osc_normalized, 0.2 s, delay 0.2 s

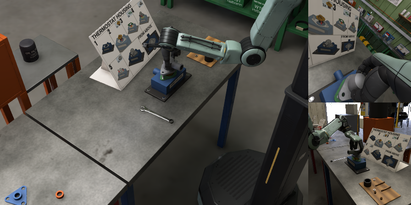R 460 233 139, -1 -2 -100, 62 -78 1, 46, tips 20 22 148, 31 87 150, 8 86 149, -13 52 67. Camera -530 1148 1276, 53 -44 -72, -65 -76 -1

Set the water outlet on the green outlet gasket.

[-0.001, 0.000, -0.022, 0.000, 0.000, 0.000, 0.46, 0.000, 0.000, 0.000, 0.000, 0.000, 0.000, 0.000, 0.000, 0.000, 0.000, 0.000, 0.000]
